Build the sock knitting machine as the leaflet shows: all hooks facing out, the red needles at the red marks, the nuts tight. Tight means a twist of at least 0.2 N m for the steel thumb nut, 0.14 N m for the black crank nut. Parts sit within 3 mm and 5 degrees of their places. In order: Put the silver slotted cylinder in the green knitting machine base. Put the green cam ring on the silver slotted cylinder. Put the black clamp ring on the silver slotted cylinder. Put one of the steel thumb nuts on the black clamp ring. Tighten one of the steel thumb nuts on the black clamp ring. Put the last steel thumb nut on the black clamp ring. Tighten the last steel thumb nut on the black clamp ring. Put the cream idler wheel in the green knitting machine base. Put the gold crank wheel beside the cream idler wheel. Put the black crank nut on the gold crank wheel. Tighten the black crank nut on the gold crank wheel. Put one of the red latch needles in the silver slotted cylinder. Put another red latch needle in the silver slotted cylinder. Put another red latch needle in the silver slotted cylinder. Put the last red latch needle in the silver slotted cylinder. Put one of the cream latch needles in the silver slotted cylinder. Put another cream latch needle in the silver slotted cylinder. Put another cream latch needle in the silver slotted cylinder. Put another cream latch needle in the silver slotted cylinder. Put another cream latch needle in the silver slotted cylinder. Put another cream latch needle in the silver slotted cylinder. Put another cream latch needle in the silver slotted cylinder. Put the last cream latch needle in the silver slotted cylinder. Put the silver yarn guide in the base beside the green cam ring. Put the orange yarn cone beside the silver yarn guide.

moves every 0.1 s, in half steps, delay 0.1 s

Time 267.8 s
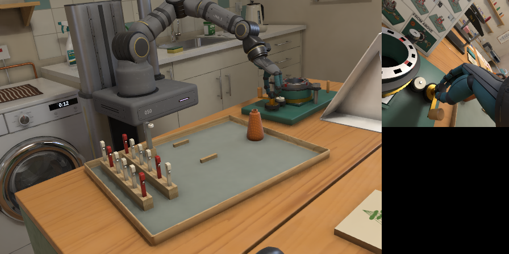C521 R555580521500600501544501410019t512522604i518554605m504554605e485508592

R500502500498642500500
R500502498498648502500t503512497i499491497m500495498
R498504498498650502500t504512497e583566405
R498504498498650502500
R498502500498644502500t503509498i500493498m500495498
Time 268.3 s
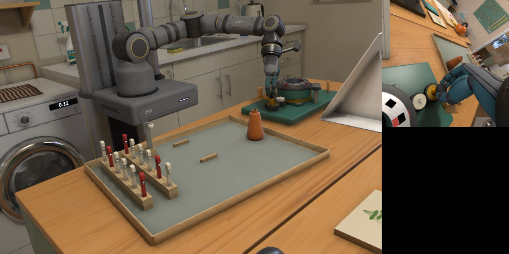C521 R556580521501600501454501411019t511523604i518554605m503555605e496528588

R498502500500606502500t501503500i500498500m500498500
R498502500500562502500t499499500i500501500m500501500
Rt499498500m500501500
R500502500502510500500t499498500i500502500m500502500
Rt500498500i500502500m500502500
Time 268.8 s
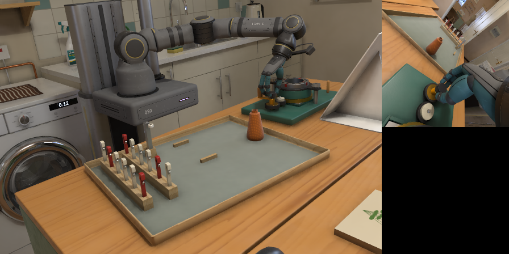C521 R556580521500600499414499449023t511521604i518556606m503556606e505532569

Rt500495500i500507500m500506500
Rt501495500i500508500m500507500
Ri500506500
Rt501498500
Rt501499500i499500499
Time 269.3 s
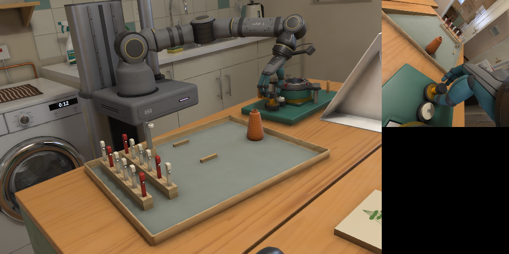C521 R556580521500600500413500450036t512516604i518564606m503564606e505532568

hold
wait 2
R498500500500456500500e483502553
R498498500500410500500
R498498500500372500500
R496496500498356500500
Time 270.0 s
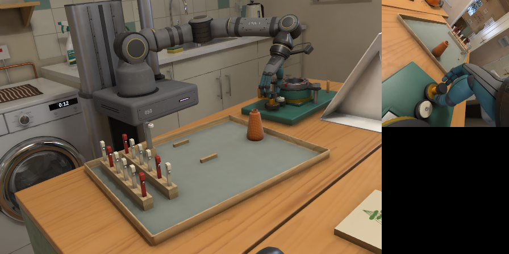C521 R556580521501600501429501430036t512515604i517564605m503564606e504532574

R496494498498352500500e416452611
R494492498496350500500
R496494498496350500500
R496498498496358498500
R494506498496394498500
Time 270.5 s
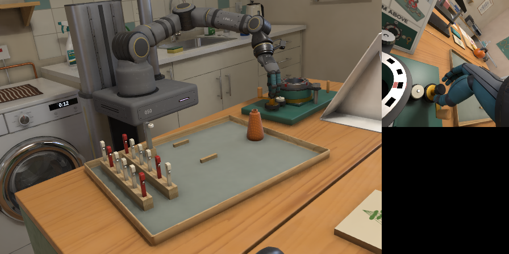C521 R556579521500600502520502402036t512515604i517564605m503564606e489521594

R494512498t500503500i500498500m500496499
Rt500505500i500496500m500494499
hold
Rt500504500i500497500m500495500
Rt500504500i500497500m500496500
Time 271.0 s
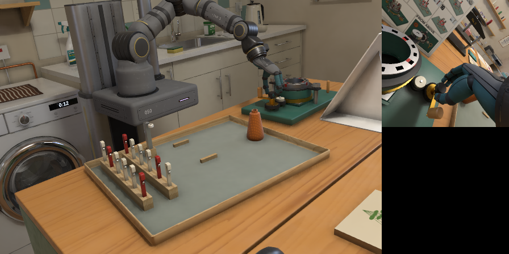C521 R555580521500600500553500415027t513520604i517560605m503559605e484506591

Ri500497500m500496500
Rt500504500i500497500m500496500
Rt500499500i500497500m500496500
Ri500497500m501500500
Rt500505499i500499500m500499500
R500504500500506500500t501511498i500496499m500498499
R500504500500544500500t501515496i500493498m500496498
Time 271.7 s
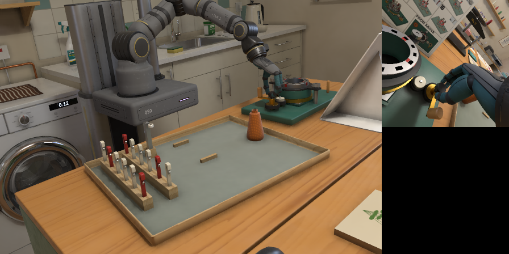C521 R555580521501600500553500415021t512521604i517556605m504554605e484506591

R502502498500586500500t501513497
R502502500500624500500t502513496i500492498m500495498e551636517
R500502500500642500500
R500502498498650500500
R500502498498650502500
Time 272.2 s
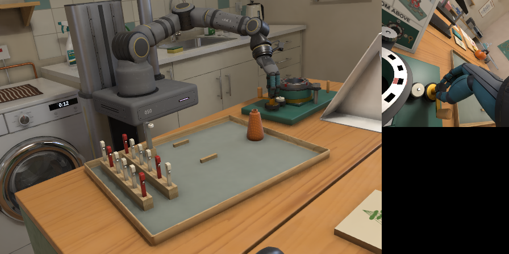C521 R555580521501600501503501400018t511524604i518556605m503554605e490523594

R500502498498652502500e581548377
R500502498498644502500t503510498i500494499m501496499
R498502498498606502500t501503500i500498500m500498500
R498500498500562502500t500499500i500500499m500500499
R498502498t500499500i500501500m500501500
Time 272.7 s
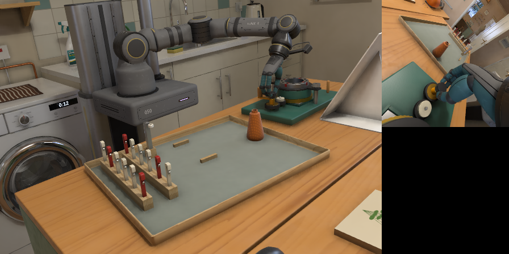C521 R556580521501600499420500440019t511524604i518556605m503555605e504532573

R498502498t500498500i500502500m500502500
Rt501498500i500503500m500503500
Rt501494500i500506500m500507500
Rt502494500m500507500
hold
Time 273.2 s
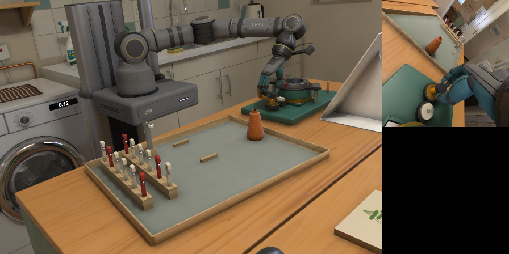C521 R555580521500600499414500449027t511520604i518560605m503558605e505532569

hold
Rt501499500
hold
Rm501500500
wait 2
R500500500500454500500
R500498500500408500500
